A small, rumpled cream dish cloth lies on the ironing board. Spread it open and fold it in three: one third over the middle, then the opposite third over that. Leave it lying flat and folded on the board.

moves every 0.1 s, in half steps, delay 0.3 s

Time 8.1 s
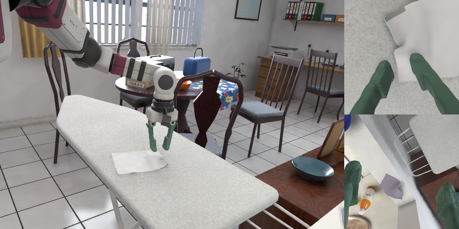C520 R528488347500600500511500599100e482451313 L497600446500600499409499458024e440529447

L504516498500508500500
L507532498500512500500
L507534498500508500500
L501530498
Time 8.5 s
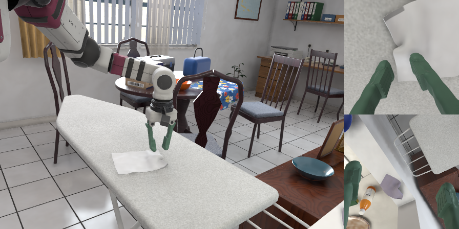C520 R528487346500600500511500599100e482451313 L497600446500600499409500458024e439529447

L500518500
hold
hold
L500504500500500500488
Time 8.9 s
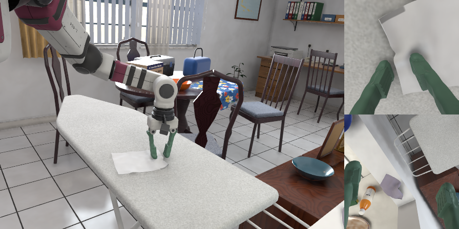C520 R528488346500600500511500599100e482451313 L498607445500600499407499464024e441533444

hold
hold
hold
hold
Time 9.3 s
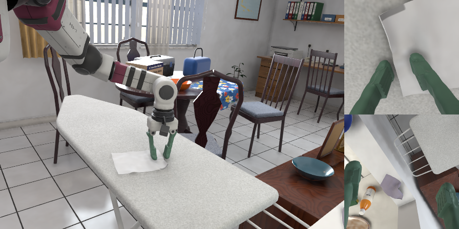C520 R528487346500600500511500599100e482451313 L498607445500600499407500464024e442533444

L502504501
hold
hold
L502504501500500500494
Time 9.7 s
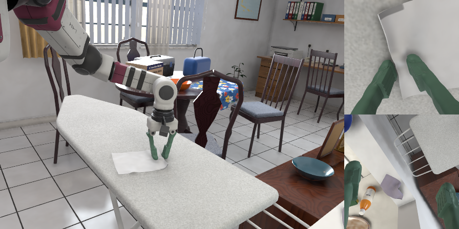C520 R528487346500600500511500599100e482451313 L498607445500600499407500464012e442533444

L502504501500500500494
L502504501501500498494
L502504501501500498495
hold
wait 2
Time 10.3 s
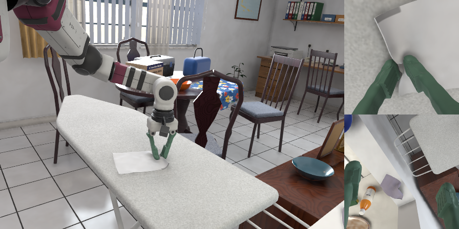C520 R528487346500600500511500599100e482451313 L498607445500600499407500464004e442534444

hold
hold
hold
hold
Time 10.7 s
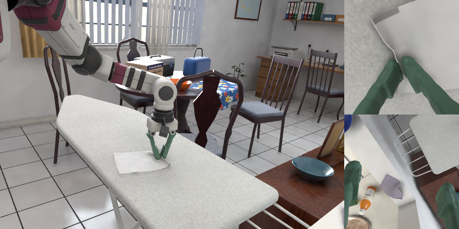C520 R528487346500600500511500599100e482451313 L498607445500600500407500464002e441534444

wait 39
L500498500500500497500
L497490500501500496500
L496484499503500492500
L492480497504500488500
L491484496503500490500
L494492498
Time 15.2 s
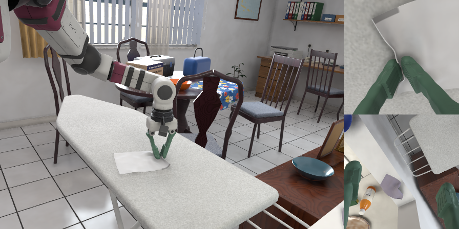C520 R528488346500600500511500599100e482451313 L498606445503600500407503464002e439532445

hold
hold
hold
hold
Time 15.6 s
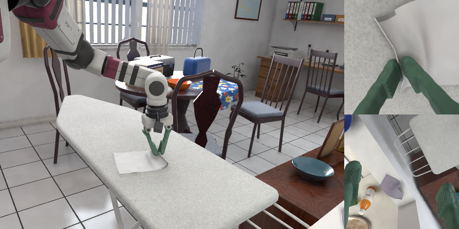C520 R528487346500600500511500599100e482451313 L496603445508600502407509464002e435530447

hold
hold
hold
hold
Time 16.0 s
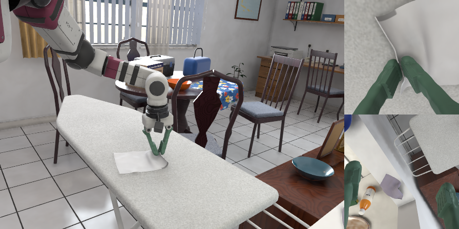C520 R528488347500600500511500599100e482451313 L497603445508600502407508464002e435530447

hold
hold
hold
hold
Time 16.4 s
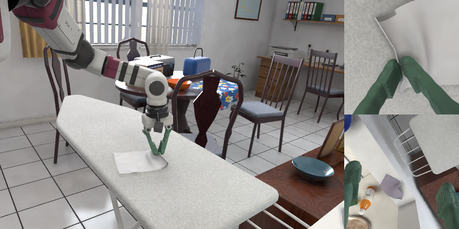C520 R528488346500600500511500599100e482451313 L496603445508600502407508464002e435530447

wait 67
L498498499500500497500
L486492495503500487500
L470488490503498477500
L464488488502498471500
L465492486503498470500
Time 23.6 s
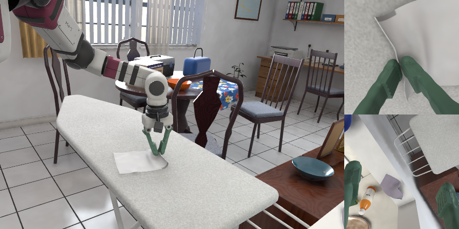C520 R528488346500600500511500599100e482451313 L496603445509600502407509464002e435530447

L470498487503498470500
L473502489505498471500
L476506492506498472500
L477508490507498470500
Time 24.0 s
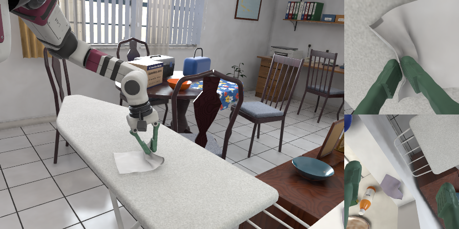C520 R528488346500600500511500599100e482451313 L490601442529596505411529463002e421524451

L477512490509498472500
L479514491509498474513
L486510495505498484500
L494504498502500494500
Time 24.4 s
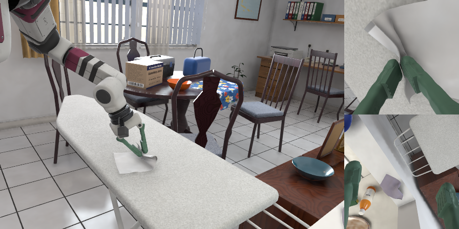C520 R528488346500600500511500599100e482451313 L484602440549586510421549464002e409522449

L500500500
hold
hold
hold
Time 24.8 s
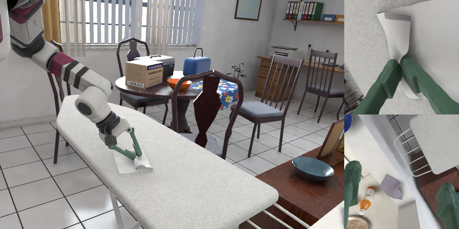C520 R528487346500600500511500599100e482451313 L481604439560579515428561466002e402525444

L500500500
L496500499
L482500494
L467498487499500502503
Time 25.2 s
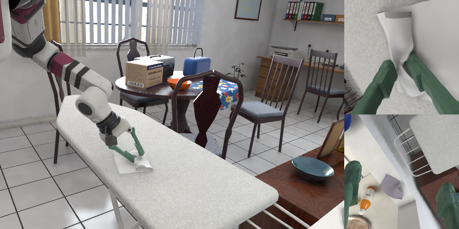C520 R528488346500600500511500599100e482451313 L481604439560579515428561466015e402525445

L459490484496500512500
L459482484492502524505
L470484487490504530500
L480490490489504534505
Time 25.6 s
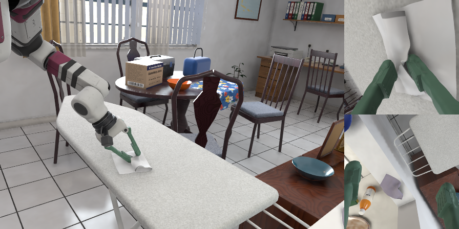C520 R528488346500600500511500599100e482451313 L478604437559579514428560466015e399523444

L487492490490504536500
L490494493492504537500
L489496494495504536500
L491496496498502536500
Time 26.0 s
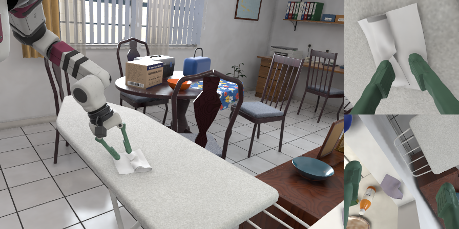C520 R528487346500600500511500599100e482451313 L470601434542591508417541464022e403516450

L492496497499502537500
L492498497500500536500
L497500498501500521500
L500500500
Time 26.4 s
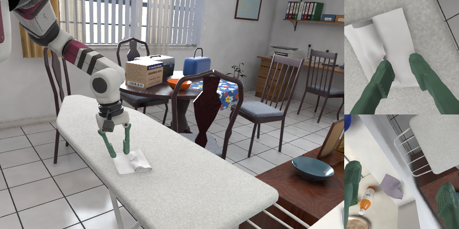C520 R528488346500600500511500599100e482451313 L468600433516599503408516464022e411518452

hold
L497498500500500500500
L498500499
L500502500
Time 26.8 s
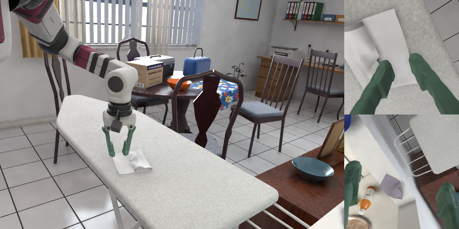C520 R528488346500600500511500599100e482451313 L467600433499600503406500465022e416522451

L501514498500498500500
L500528497500496500500
L498534496500496500500
L497532498500496500500
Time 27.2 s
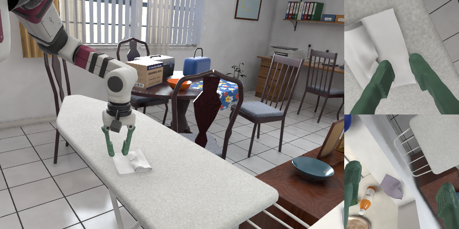C520 R528487346500600500511500599100e482451313 L467600433499600503406500465022e416522451

L498518499
hold
L500504500
L500504500500500500490
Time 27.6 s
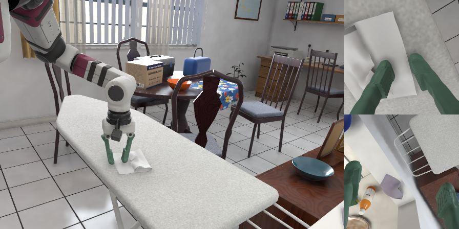C520 R528488346500600500511500599100e482451313 L467607432498600503407500462022e415528447

hold
hold
hold
hold
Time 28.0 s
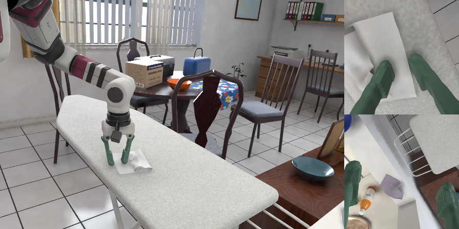C520 R528487346500600500511500599100e482451313 L467607432499600503408500462022e415528447

hold
hold
hold
hold
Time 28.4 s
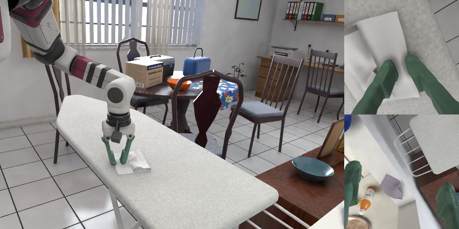C520 R528488346500600500511500599100e482451313 L467607432499600503408501462013e415529446

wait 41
L497502500499500502494
L497504500499500502494
L497504500500498500494
L497504500
hold
L497502500500500503495
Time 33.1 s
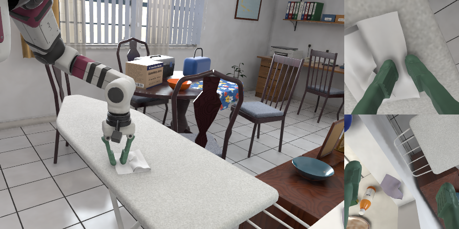C520 R528488346500600500511500599100e482451313 L467607432499600502408500462011e415529446

hold
hold
L497502500500500500500
hold
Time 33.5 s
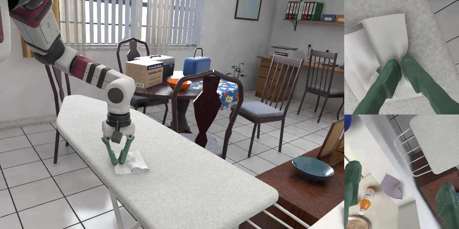C520 R528488346500600500511500599100e482451313 L467607432499600503408500461003e415529446

hold
hold
L500500500
L500494500499500504500
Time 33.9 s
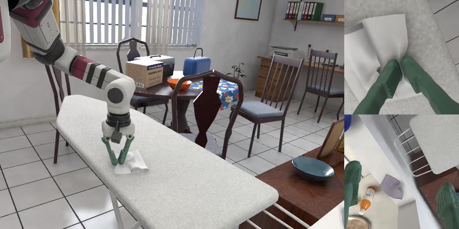C520 R528488346500600500511500599100e482451313 L467607432499600503408500461002e415529446

L502486501497500508500
L506482505496500509500
L509482504496500512500
L507488500
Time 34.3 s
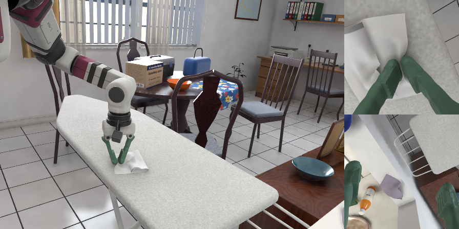C520 R528488346500600500511500599100e482451313 L467606432497600502408498461002e415529447

hold
hold
hold
hold
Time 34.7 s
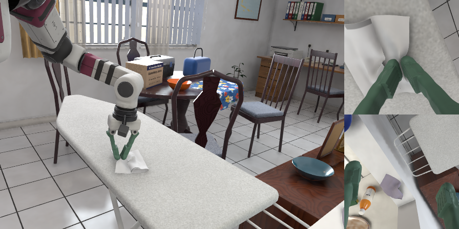C520 R528488347500600500511500599100e482451313 L468603433491600500408492462002e419528448

hold
hold
L500500500499500502500
hold
hold
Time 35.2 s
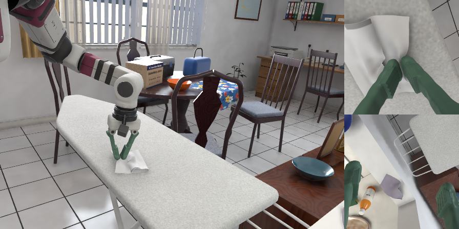C520 R528487346500600500511500599100e482451313 L468603433491600500408492462002e419528448

hold
hold
hold
hold
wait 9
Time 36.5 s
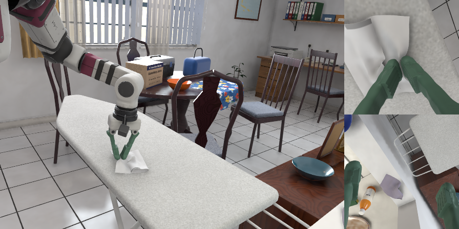C520 R528488346500600500511500599100e482451313 L468603433491600499408491462002e420528448

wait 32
L511488506496500512500
L521478509491498526500
L526480509488498529500
L526490509488500529500
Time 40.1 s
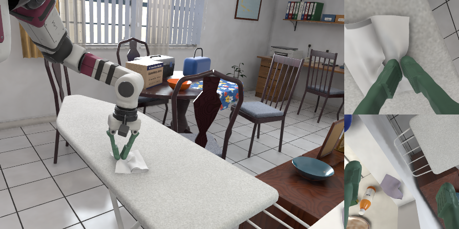C520 R528488346500600500511500599100e482451313 L468603433491600499408491462002e420528448

L524498508490500530500
L521502509490500530500
L520504507490500530500
L518506506490500530500
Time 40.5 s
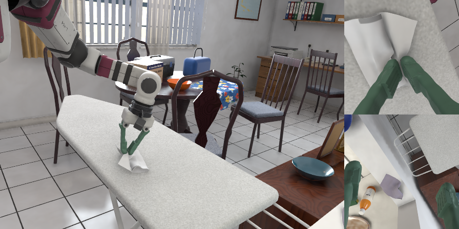C520 R528488346500600500511500599100e482451313 L473600435471595490412470463002e432530447

L518512506491500528500
L516516505491500526513
L509510502495500516500
hold
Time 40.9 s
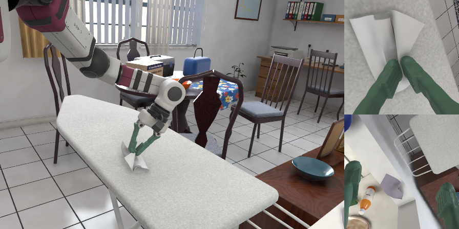C520 R528487346500600500511500599100e482451313 L478601437450585481422447466002e449535440

hold
hold
hold
L503502502
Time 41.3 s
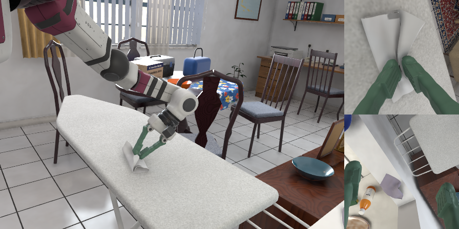C520 R529488346500600500511500599100e482451313 L480603437440576477430435469007e462534435

L517502508
L531498512
L540490513504500491503
L539486515507502480504
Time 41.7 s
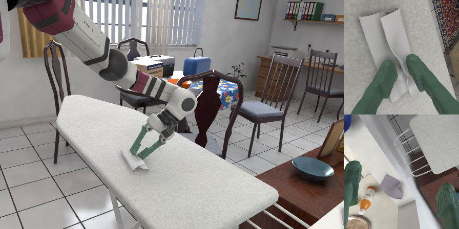C520 R528487346500600500511500599100e482451313 L480603438440577477430436469015e462534435

L525486514509502474500
L511488509512502471506
L503492502512506469500
L498494499509510469500
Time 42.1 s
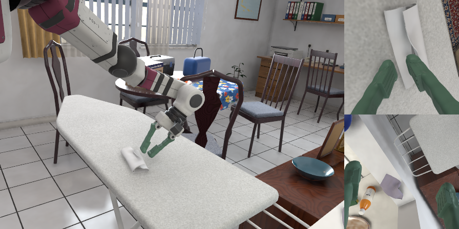C520 R529488346500600500511500599100e482451313 L488601441445581480426442467015e466531435

L495494496507514470500
L494496495506516472503
L490496493504518475500
L486496492503522477500
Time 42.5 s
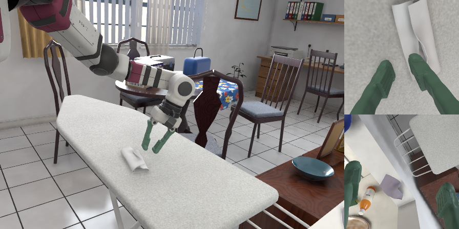C520 R528487347500600500511500599100e482451313 L489599442467594491411466468021e448532443

L479498489503524477500
L473498487501524478500
L467500484500526480500
L465500483498532483500
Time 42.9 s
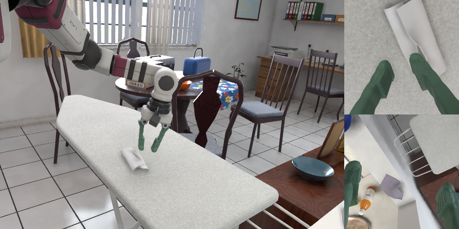C520 R528488346500600500511500599100e482451313 L487598440483599498404483480024e439530447

L477500487496558489500
L494498495497586498500
L501500498499598502500
L502502501500600500500
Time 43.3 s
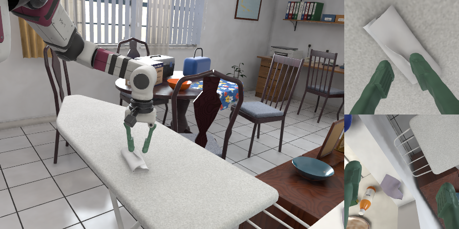C520 R528488346500600500511500599100e482451313 L480598437499600501400499501024e426525450

L502500501500602500500
L500500500500594500500
L498500499500558500500
L498500499500520500500
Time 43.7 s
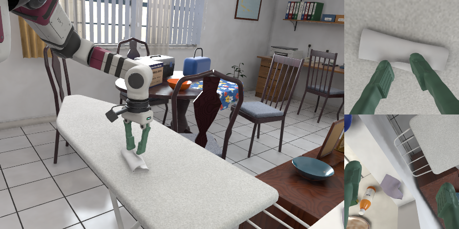C520 R528488346500600500511500599100e482451313 L480598436500600500425500566024e425524451

hold
hold
L491506496
L482512494
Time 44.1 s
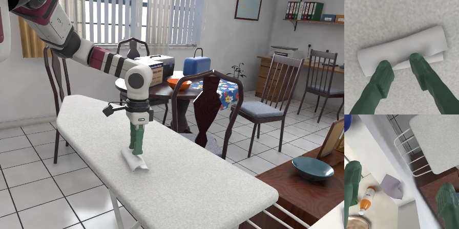C520 R528487346500600500511500599100e482451313 L480598436500600500462500592024e425524451

L488516496
L500516500
L506516502
L509518502
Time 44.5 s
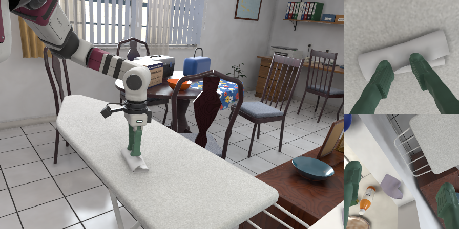C520 R528488346500600500511500599100e482451313 L478599436500600500461500592024e423525450

L506520502
L503520500500500500540
L500512500500500500540
L500504500500500500540
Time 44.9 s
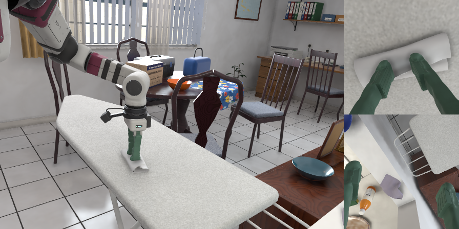C520 R528487346500600500511500599100e482451313 L478603436500600500461500592024e424528448

L500502500501500498540
L500502500500500500540
L499502502500500500540
L500502503500500500540
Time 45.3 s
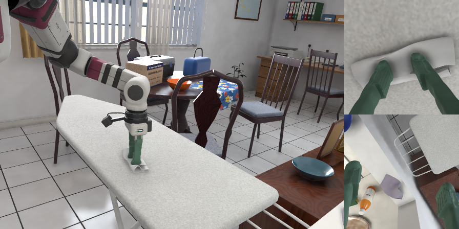C520 R528487346500600500511500599100e482451313 L479606436500600499461500592030e424530447

L499502502502500501540
L500502500500500500533
hold
hold
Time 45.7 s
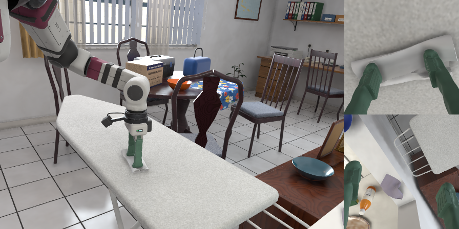C520 R528488346500600500511500599100e482451313 L479606436500600500462500592063e424530447

hold
hold
hold
L500478500
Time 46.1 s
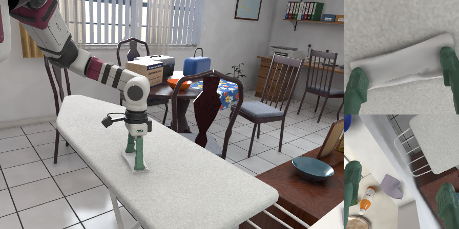C520 R528488346500600500511500599100e482451313 L479606436500600500462500592096e424530447

L500454500
L500436500
L500426500
L500422500
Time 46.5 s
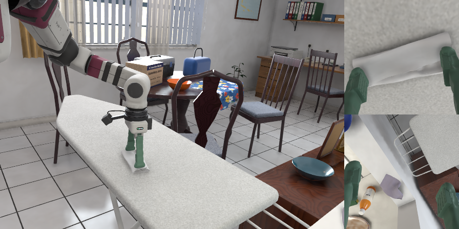C520 R528488347500600500511500599100e482451313 L479603436500600500462500592096e424529448

L500420500500500500504
L500418500
L500424500
L500454497499500502500
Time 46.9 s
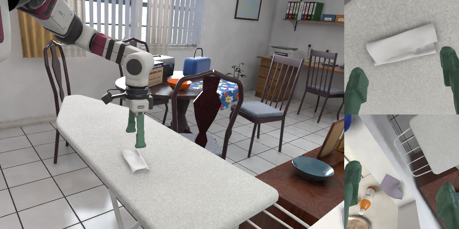C520 R528488346500600500511500599100e482451313 L479586436501600500462500592096e426515455

hold
hold
hold
hold
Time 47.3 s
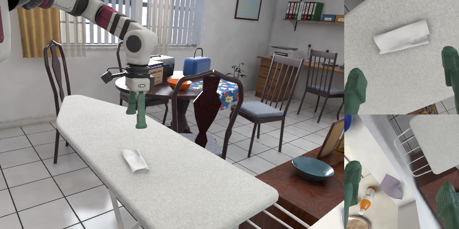C520 R528488346500600500511500599100e482451313 L479574436500600500462500592100e430495460

hold
hold
L497538500500500500491
L493576502500500500484
L492588501
